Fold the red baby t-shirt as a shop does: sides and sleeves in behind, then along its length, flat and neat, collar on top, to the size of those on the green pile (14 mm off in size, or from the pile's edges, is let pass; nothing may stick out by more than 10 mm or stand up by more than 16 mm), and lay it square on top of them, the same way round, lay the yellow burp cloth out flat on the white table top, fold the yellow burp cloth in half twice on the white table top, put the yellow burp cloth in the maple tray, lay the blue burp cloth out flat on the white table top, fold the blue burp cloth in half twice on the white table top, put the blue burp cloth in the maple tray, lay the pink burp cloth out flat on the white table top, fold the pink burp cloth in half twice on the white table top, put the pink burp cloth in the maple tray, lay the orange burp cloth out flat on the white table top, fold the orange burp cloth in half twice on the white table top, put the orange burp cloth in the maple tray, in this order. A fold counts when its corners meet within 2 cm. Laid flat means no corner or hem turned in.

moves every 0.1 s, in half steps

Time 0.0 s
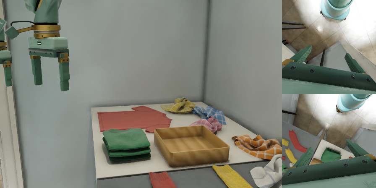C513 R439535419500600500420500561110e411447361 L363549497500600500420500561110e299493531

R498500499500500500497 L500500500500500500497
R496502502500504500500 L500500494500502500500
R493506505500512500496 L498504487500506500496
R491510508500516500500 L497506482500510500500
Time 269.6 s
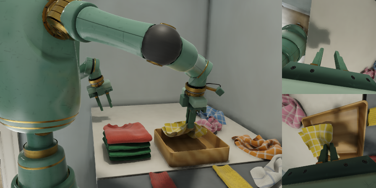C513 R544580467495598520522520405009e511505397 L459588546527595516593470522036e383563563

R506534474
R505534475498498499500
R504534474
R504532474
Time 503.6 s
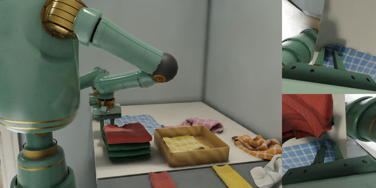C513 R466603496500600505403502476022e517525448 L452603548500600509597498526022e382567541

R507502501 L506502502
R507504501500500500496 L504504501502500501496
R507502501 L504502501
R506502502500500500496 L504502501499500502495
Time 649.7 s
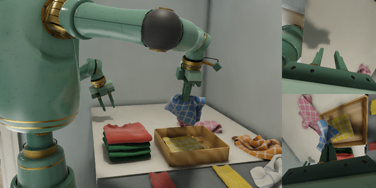C513 R540558473492595529513530405003e511497394 L462589547529594517593468520036e383563559

hold
hold
hold
R502502488500498500500
R502504476500496500500
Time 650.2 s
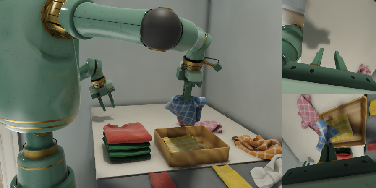C513 R540558472492595529514530405003e510497393 L462589547529594517593468520036e383563559

R503506469500496500500
R503510466500494500500
R501514464500494500500
R503516463500494500500
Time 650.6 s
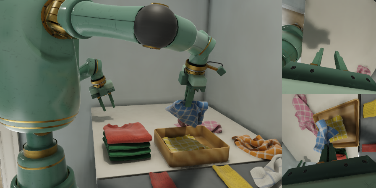C513 R541561464490595528517530406003e507495389 L462589547529594517593468520036e383563559

R503520463498494499500
R504522464
R503528469496498499500
R500534472493498499500
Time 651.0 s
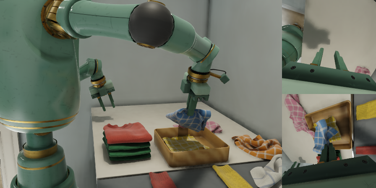C513 R541567456490596526520527406003e505494386 L462589547529594517593468520036e383563559

R501540474491498498500
R500542479493500496500
R501540483493500496500
R503538487491500498500
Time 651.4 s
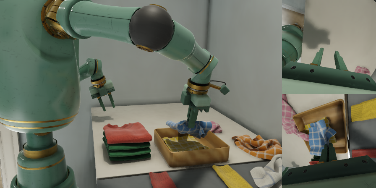C513 R542576452492598520521521405003e505496387 L462589547529594517593468520036e383563559

R502536491491500498500
R500532494493500496500
R500528494494500498500
R501524496496500499500
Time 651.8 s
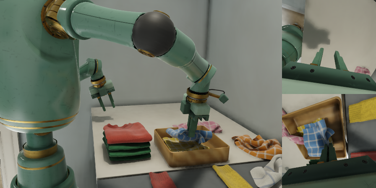C513 R542583451493599515521516404003e506499389 L462589547529594517593468520036e383563559

R501514498496500499500
hold
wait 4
R500498500
hold
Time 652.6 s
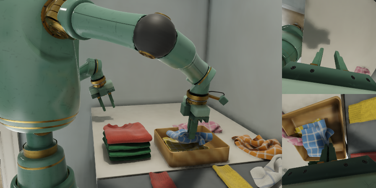C513 R542584451493599514521515403003e507500390 L462589547529594517593468520036e383563559

hold
hold
R501508493
R500518487497498500500
R499526489494498500500
